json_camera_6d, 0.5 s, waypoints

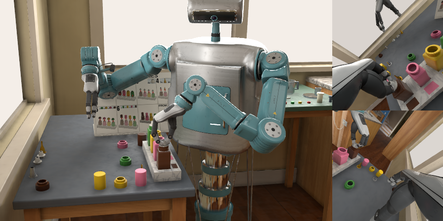R -273 0 1446, -1 96 26, 8 26 -96, 96, tips 15 -12 123, 21 106 124, 4 106 125. L -7 104 1328, -2 96 27, 99 -3 16, 9, tips 15 -36 124, 21 -61 125, 4 -57 125. Base. Camera 588, 1 -96 -26
{"right": {"position": [-0.273, 0.000, 1.446], "rotation": [0.997, -0.012, 0.078, 0.078, 0.264, -0.961], "gripper": 0.096, "thumb": [0.015, -0.012, 0.123], "index": [0.021, 0.106, 0.124], "middle": [0.004, 0.106, 0.125]}, "left": {"position": [-0.007, 0.104, 1.328], "rotation": [-0.162, -0.267, 0.950, 0.987, -0.028, 0.160], "gripper": 0.009, "thumb": [0.015, -0.036, 0.124], "index": [0.021, -0.061, 0.125], "middle": [0.004, -0.057, 0.125]}, "base": [0.000, 0.000, 0.000]}

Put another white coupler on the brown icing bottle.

{"right": {"position": [-0.323, 0.029, 1.444], "rotation": [0.988, 0.044, 0.151, 0.134, 0.264, -0.955], "gripper": 0.066, "thumb": [0.015, 0.007, 0.124], "index": [0.021, 0.086, 0.126], "middle": [0.004, 0.087, 0.125]}, "left": {"position": [-0.007, 0.104, 1.328], "rotation": [-0.158, -0.267, 0.951, 0.987, -0.038, 0.153], "gripper": 0.014, "thumb": [0.015, -0.033, 0.124], "index": [0.021, -0.063, 0.125], "middle": [0.004, -0.060, 0.125]}, "base": [0.000, 0.000, 0.000]}
